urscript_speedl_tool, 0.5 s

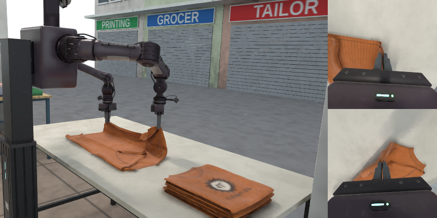R -11 364 1523, 0 100 -1, 0 -1 -100, 3. L -356 440 1919, 0 100 0, 74 0 68, 4. Base. Camera 524, 1 18 98, 100 -5 0

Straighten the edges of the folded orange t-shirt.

speedl(in_tool([-0.044, 0.035, -0.027, 0.00, 0.00, 0.00]), a=5) # right
rq_move(243) # right
speedl(in_tool([0.001, -0.040, -0.009, 0.00, 0.00, 0.00]), a=5) # left
rq_move(240) # left
set_base([0.000, 0.000, 0.000])
